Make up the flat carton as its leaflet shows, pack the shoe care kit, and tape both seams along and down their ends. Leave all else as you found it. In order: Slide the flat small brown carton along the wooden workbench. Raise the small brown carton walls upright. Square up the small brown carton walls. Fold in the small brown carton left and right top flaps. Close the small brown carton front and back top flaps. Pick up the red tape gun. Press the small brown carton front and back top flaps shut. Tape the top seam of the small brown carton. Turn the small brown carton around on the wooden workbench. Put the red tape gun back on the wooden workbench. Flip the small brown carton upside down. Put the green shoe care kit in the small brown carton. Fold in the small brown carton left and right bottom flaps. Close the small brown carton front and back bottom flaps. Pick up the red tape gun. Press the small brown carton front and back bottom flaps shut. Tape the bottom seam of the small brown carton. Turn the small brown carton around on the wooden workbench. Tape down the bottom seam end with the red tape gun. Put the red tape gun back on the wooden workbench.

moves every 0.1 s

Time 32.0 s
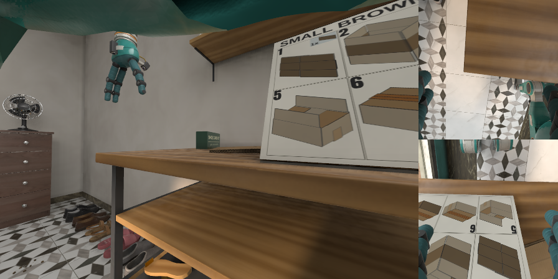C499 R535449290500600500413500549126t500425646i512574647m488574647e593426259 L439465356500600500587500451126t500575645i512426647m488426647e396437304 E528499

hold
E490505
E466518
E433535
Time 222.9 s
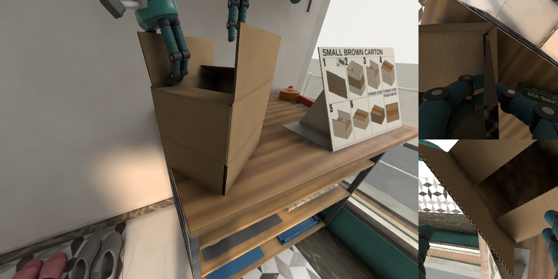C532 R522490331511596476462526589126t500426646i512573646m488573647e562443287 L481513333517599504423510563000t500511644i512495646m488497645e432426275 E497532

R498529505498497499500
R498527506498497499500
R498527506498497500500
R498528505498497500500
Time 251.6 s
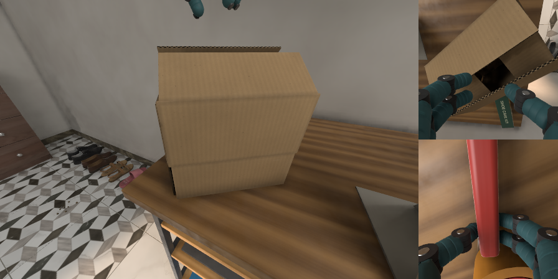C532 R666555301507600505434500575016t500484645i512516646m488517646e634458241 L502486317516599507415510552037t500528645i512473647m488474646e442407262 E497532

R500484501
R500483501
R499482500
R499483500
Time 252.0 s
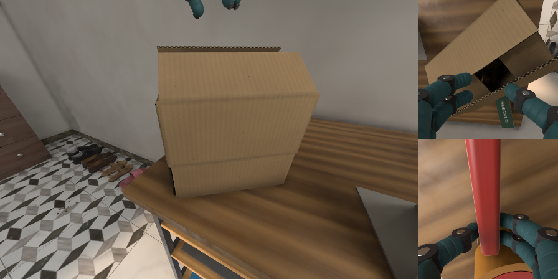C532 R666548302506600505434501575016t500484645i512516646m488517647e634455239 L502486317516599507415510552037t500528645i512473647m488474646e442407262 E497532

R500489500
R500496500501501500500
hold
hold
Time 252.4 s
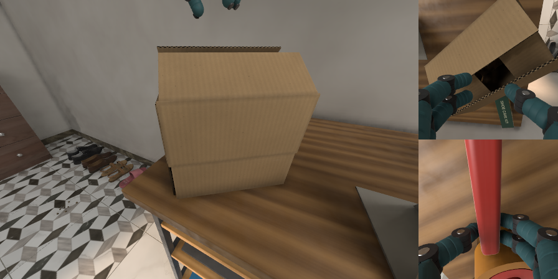C532 R666546301506600505435500576016t500484645i512516646m488517647e634454238 L502486317516598507415510552037t500528645i512473647m488474646e442407262 E497532

R496492501500504502500
R493486501498508505500
R492484501498509507500
R492486501498509507500
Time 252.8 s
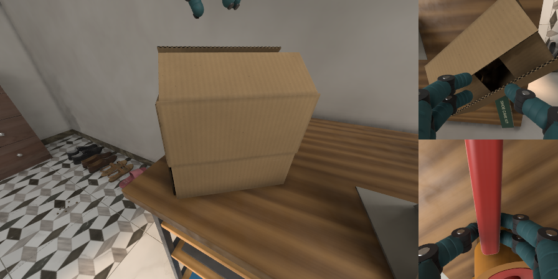C532 R663541302499600502444498583016t500484645i512516646m488517647e634453239 L502486317516598507415510552037t500528645i512473647m488474646e442407262 E497532

R491486502497509507500
R491486502497510507500e496497508
R491486501498510506500
R492486501498510506500t500525487m500476489
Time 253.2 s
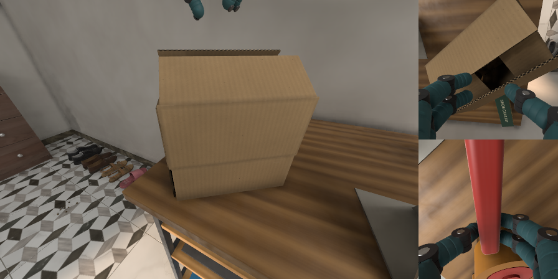C532 R659537302488599498457496590016t500484645i512516646m488517647e633453241 L502486317516598507415510552037t500528645i512473647m488474646e442408261 E497532

R492490501497509507500
R493488503497509507500
R491486503498509507500
R489486502499509508500
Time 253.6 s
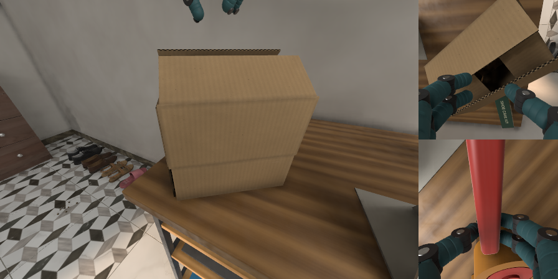C532 R654532303476597496470496595016t500484645i512516646m488517647e632454243 L502487317516599507415510552037t500528645i512473647m488474646e442408262 E497532

R489486501499509509500
R489487501499509509500
R489487502499508509500
R489487502499508509500
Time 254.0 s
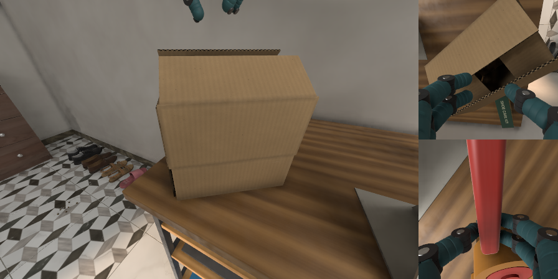C532 R650527304464593498482495598016t500484645i512516646m488517647e631454244 L502487317516599507415510552037t500528645i512473647m488474646e442408262 E497532

R488488501499508508500
R488489500499509508500
R488489501499509509500
R487488501499509509500
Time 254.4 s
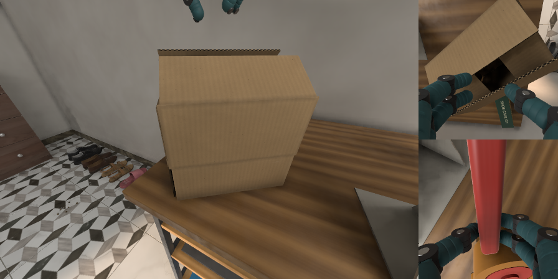C532 R644521305450587502497496600016t500484645i512516646m488516647e632454243 L502487317516598507415510552037t500528645i512473647m488474646e442408262 E497532

R479480504499509509500
R470471507500510509500
R465466508501510509500
R467469506501510508500
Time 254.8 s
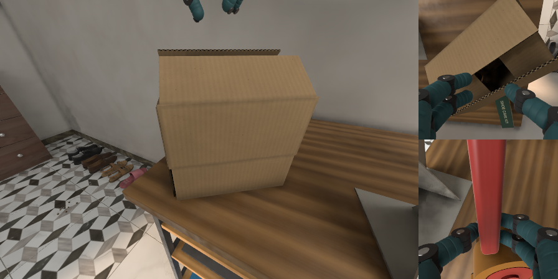C532 R630510308439579510513497599016t500484645i512516646m488516647e634450236 L502487317516598507415510552037t500528645i512473647m488474646e442408262 E497532

R480481504501506505500
R494493502
R500499501500500500500
hold
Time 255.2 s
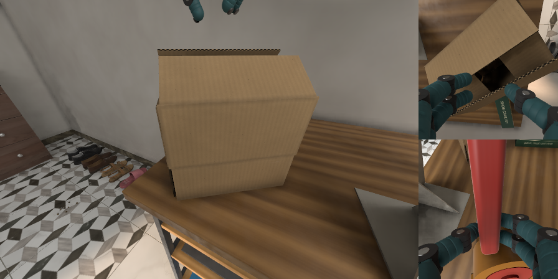C532 R627507309437577513516497599016t500484645i512516646m488516647e634448233 L502487317516599507415510552037t500528645i512473647m488474646e442408262 E497532

R498497500500501500500
R486490501501505503500
R473482502502509506500
R467477503503511508500
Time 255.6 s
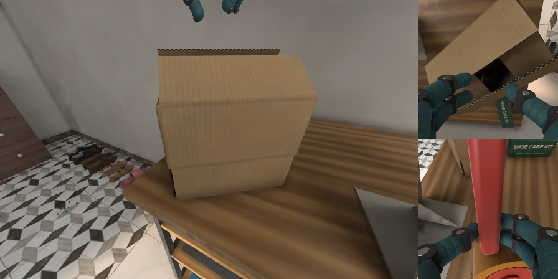C532 R621503309435574518523497597016t500484645i512516646m488516647e635447229 L502487317516599507415510552037t500528645i512473647m488474646e442408262 E497532

R466476503503512508500
R466477503503512508500
R466478502503511508500
R467475504503509508500
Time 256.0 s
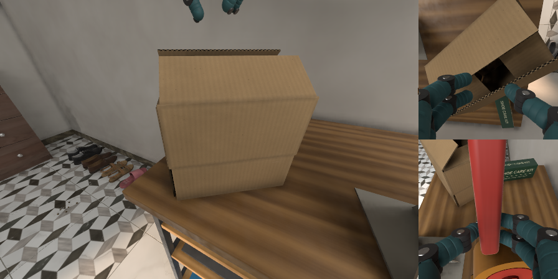C532 R604492311430563534542497591016t500484645i512516646m488516647e637444219 L502487317516599507415510552037t500528645i512473647m488474646e442408262 E497532

R469472506504507509500
R471470507504506509500
R471470507504506508500
R472470508504506508500e500502495
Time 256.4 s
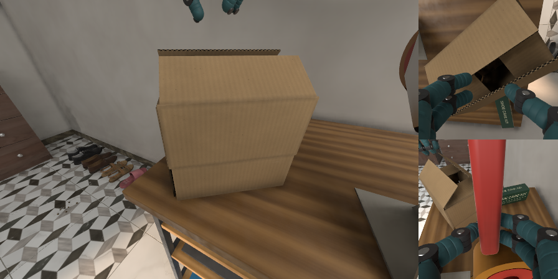C532 R591479315427552545551498586016t500484645i512516646m488516647e637443215 L502487317516598507415510552037t500528645i512473647m488474646e442408262 E497532

R472469508504506508500i500479491m500476488
R474469506503505507500
R476465504504504506500
R477469502503503506500
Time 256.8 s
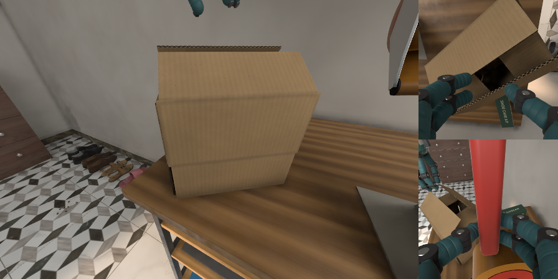C532 R580464318425542552557499582016t500484645i512516646m488516646e636442214 L502485317516598507415510552037t500528645i512473647m488474646e442407262 E497532

R476470502503503506500
R477469503504503505500
R478468503504503505500
R480466501502502503500
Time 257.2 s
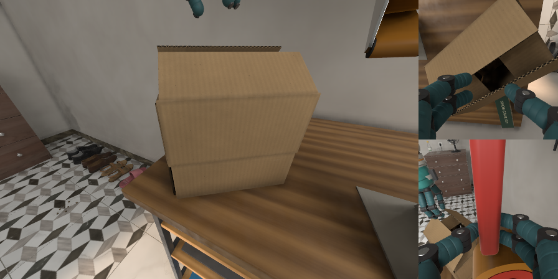C532 R570451319425533557561501579015t500484645i512516646m488516646e636441215 L502485317516599507415510552037t500528645i512473647m488474646e442407262 E497532

R481463499501502501500
R481461498500502500500
R481464498500502500500
R489477499
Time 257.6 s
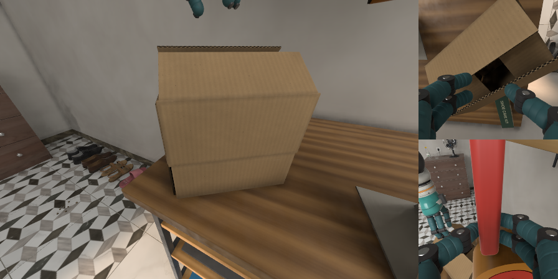C532 R562435319426533559563501578015t500484645i512516646m488516646e635440219 L502485317516599507415510552037t500528645i512473647m488474646e442407262 E497532

hold
R500499500
hold
hold
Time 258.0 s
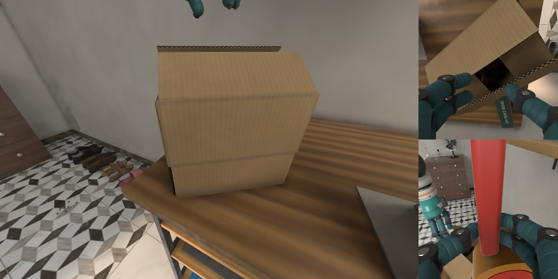C532 R562435319426533559563501578015t500484645i512516646m488516646e635439220 L502485317516599507415510552037t500528645i512473647m488474646e442407262 E497532

B500502498
B500504496
B500507493
B500509490
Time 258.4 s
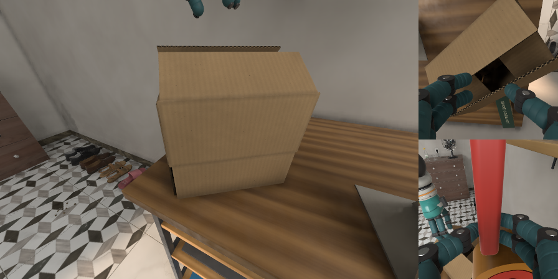C532 R562435319426533559563501578015t500484645i512516646m488516646e635439221 L502485317516599507415510552037t500528645i512473647m488474646e442407262 E497532

B500512486
R500499499 B500515483
B500517481
B500519478
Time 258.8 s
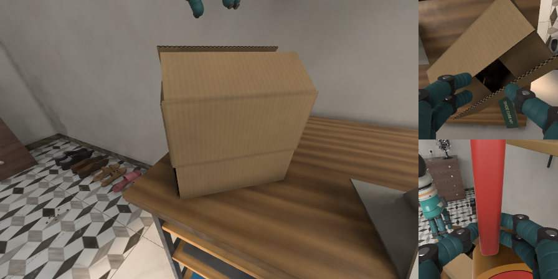C532 R562435319426533559563501578015t500484645i512516646m488516646e636439221 L502485317516599507415510552037t500528645i512473647m488474646e442407262 E497532

B500522475
B500525473
B501527471
B501528468
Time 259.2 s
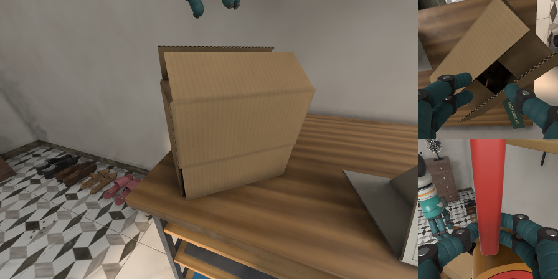C532 R562435319426533559563501578015t500484645i512516646m488516646e636439222 L502485317516599507415510552037t500528645i512473647m488474646e443407262 E497532

B501530466
B501532464
B501534462
B500535461
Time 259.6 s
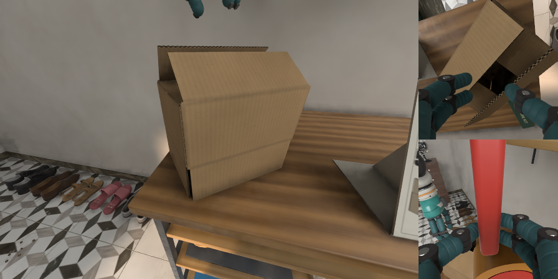C532 R562435319426533559563501578015t500484645i512516646m488516646e637439222 L502485317516599507415510552037t500528645i512473647m488474646e443407262 E497532

B500536460
B501537458
B502538457
B501539456
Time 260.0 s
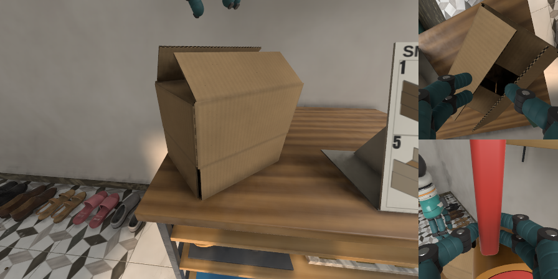C532 R562435319426533559563501578015t500484645i512516646m488516646e635439220 L502485317516599507415510552037t500528645i512473647m488474646e442407262 E497532

B501540456
B501540456
B501540455
B501539455
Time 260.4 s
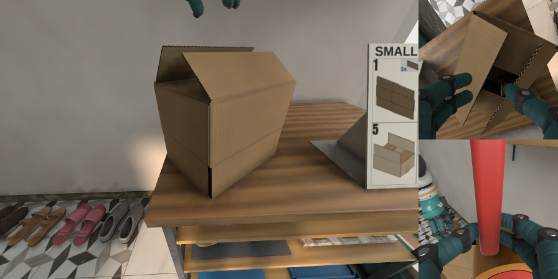C532 R562435319426533559563501578015t500484645i512516646m488516646e637439223 L502485317516599507415510552037t500528645i512473647m488474646e443407262 E497532

B502539456
B502539457
B501539457
B501538457
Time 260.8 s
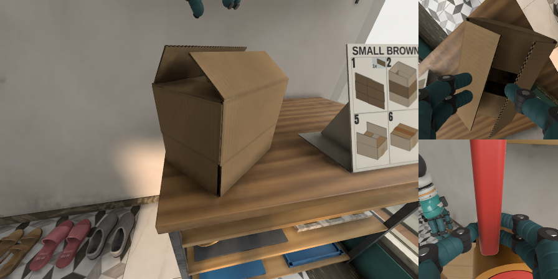C532 R562435319426533559563501578015t500484645i512516646m488516646e637439222 L502485317516599507415510552037t500528645i512473647m488474646e443407262 E497532

B501537458
B501536460
B500534462
B500532464
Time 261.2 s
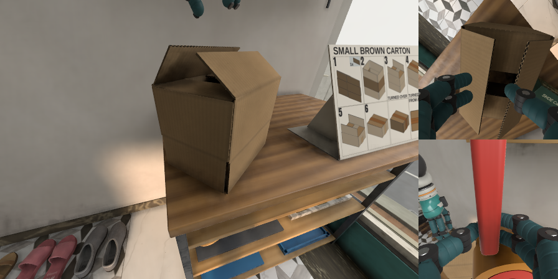C532 R562435319426533559563501578015t500484645i512516646m488516646e637439222 L502485317516599507415510552037t500528645i512473647m488474646e443407262 E497532

B501531465
B501530467
B501528469
B500525471
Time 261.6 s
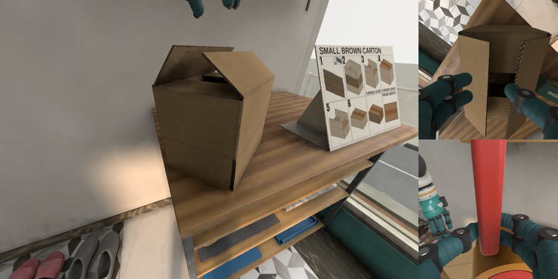C532 R562435319426533559563501578015t500484645i512516646m488516646e635439220 L502485317516599507415510552037t500528645i512473647m488474646e442407262 E497532

B500523474
B500521477
B500518480
B500516482
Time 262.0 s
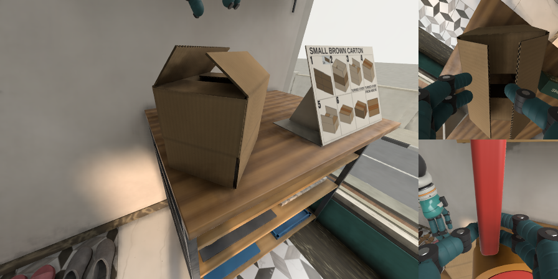C532 R562435319426533559563501578015t500484645i512516646m488516646e636439221 L502485317516598507415510552037t500528645i512473647m488474646e442407262 E497532

B500513485
B500511488
B500508491
B500505494
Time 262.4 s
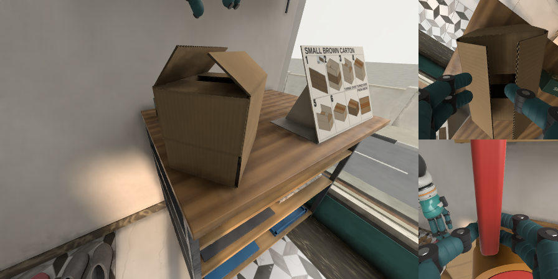C532 R562435319426533559563501578015t500484645i512516646m488516646e635439220 L502485317516598507415510552037t500528645i512473647m488474646e442407262 E497532

hold
hold
hold
E494488
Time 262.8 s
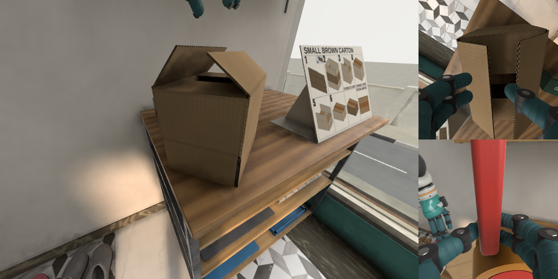C532 R562435319426533559563501578015t500484645i512516646m488516646e635439220 L502485317516599507415510552037t500528645i512473647m488474646e442407262 E497532

E482465
E470440
E465430
E472444
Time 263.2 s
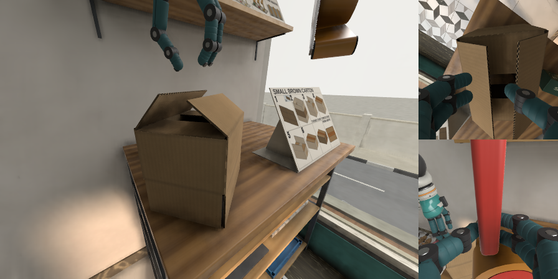C519 R551441325420533550553501584015t500484645i512516646m488516646e635445235 L491491316515598508410510542037t500528645i512473647m488474646e438413255 E490518

hold
hold
hold
hold
hold
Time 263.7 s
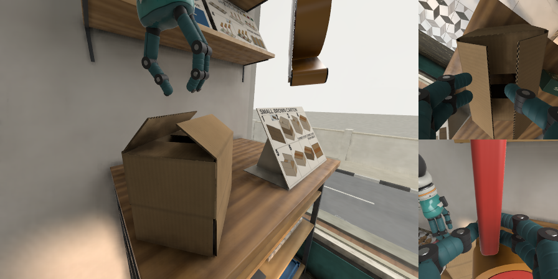C514 R547442326418533547550501586015t500484645i512516646m488516646e634447240 L488493316515598509408510539037t500528645i512473647m488474646e437414252 E488514

hold
R499499502 Lt500501500i500499500m500498500
R493500513501498500500 L499503501500499501500t500509500i500490500m500490500
R486501526501497501500 L498506503501497502500t500515500i500485500m500485500
R482502532501496501500 L497508505501497502500m500487500
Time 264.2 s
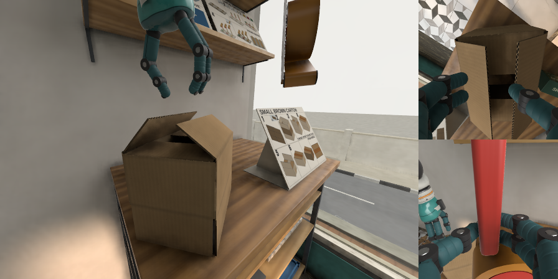C514 R544443332417532545548501588015t500484645i512516646m488516646e632447247 L487494317513599510407509537053t500536645i512465647m488466647e438415253 E488514

R481501533501496501500 L497507505501497503500t500507500
R481500532501496501500 L497506504501497503500
R481500532502496501500 L498506504501497502500
R481501531502497501500 L498507504501497502500
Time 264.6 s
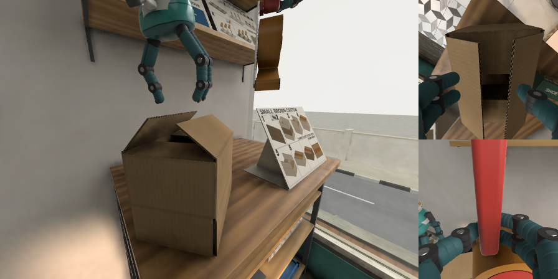C514 R536443347414531540542500591015t500484645i512516646m488516646e624448262 L486497319509599512406505533067t500542645i512459647m488459647e440415254 E488514

R480502531502497501500 L498508504501497503500
R480501532502496501500e474513534 L498507504501497503500
R481501532501496501500e470518535 L498507504501497502500
R482501533501497501500 L498508503500498501500
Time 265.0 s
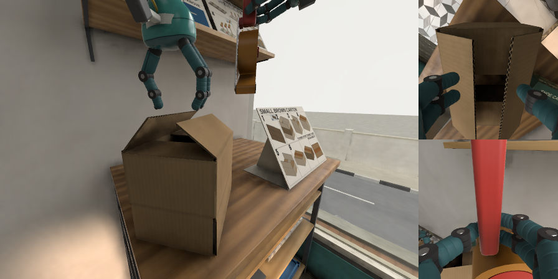C514 R527445361411529535536499593015t500484645i512516646m488516646e612453278 L485501320505599513404501529067t500542645i512459647m488459647e443416255 E488514

R482498531502497502500e465513529 L500506501
R481508527 L500510499
R482515524 L500509499
R483513521 L500507499
